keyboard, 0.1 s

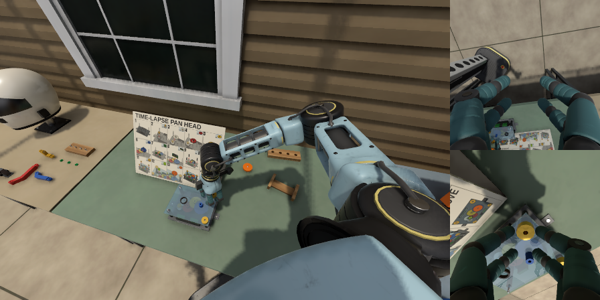R -60 587 286, -9 99 -7, 53 -1 -85, 27, tips 19 -22 131, 19 22 130, -19 18 130, -19 -18 130. L -500 304 -155, 0 100 0, -91 0 42, 40, tips 19 28 131, 19 -28 131, -19 -28 131, -19 27 131. Base. Head -30 48. Camera 676, 0 74 67, 100 0 0

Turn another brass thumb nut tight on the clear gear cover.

R> d3 f1 s1 q12 index 0 1 1
